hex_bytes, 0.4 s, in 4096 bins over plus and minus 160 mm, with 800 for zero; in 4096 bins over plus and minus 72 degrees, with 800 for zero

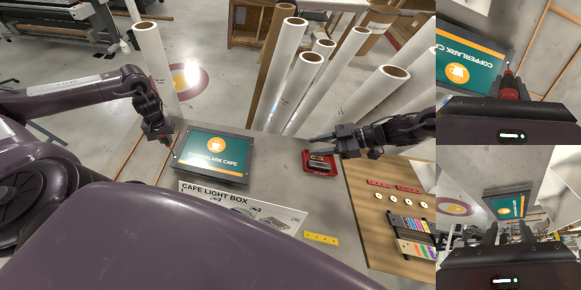R 350 453 283, -67 71 22, -31 -1 -95, 47. L -228 528 361, 0 100 0, -100 0 -5, 29. Base. Head 23 57. Camera 1629, 0 84 54, 100 0 0

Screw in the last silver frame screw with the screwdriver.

8008008008008008009387FD7EB843800800800FED800800800800800
